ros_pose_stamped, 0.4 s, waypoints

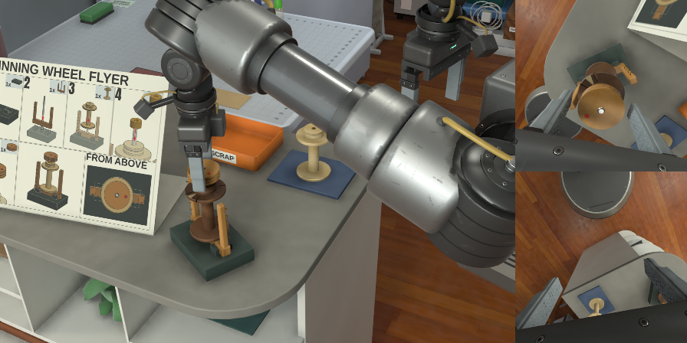R 314 -38 329, 0 0 -100, 0 100 0, 110. L 617 173 184, 0 0 -100, 63 -78 0, 74. Camera -179 813 898, 59 -57 -58, -72 -70 -4
right_pose: {position: {x: 0.3144, y: -0.0381, z: 0.3286}, orientation: {x: 0.000, y: -1.000, z: 0.000, w: 0.000}}
right_gripper: {position: 0.1100}
left_pose: {position: {x: 0.6169, y: 0.1728, z: 0.1838}, orientation: {x: -0.942, y: -0.335, z: 0.001, w: 0.001}}
left_gripper: {position: 0.0740}

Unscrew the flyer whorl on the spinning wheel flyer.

right_pose: {position: {x: 0.3142, y: -0.0381, z: 0.3287}, orientation: {x: 0.000, y: -1.000, z: 0.000, w: 0.000}}
left_pose: {position: {x: 0.6161, y: 0.1720, z: 0.1836}, orientation: {x: -0.942, y: -0.335, z: 0.000, w: 0.001}}
left_gripper: {position: 0.0333}
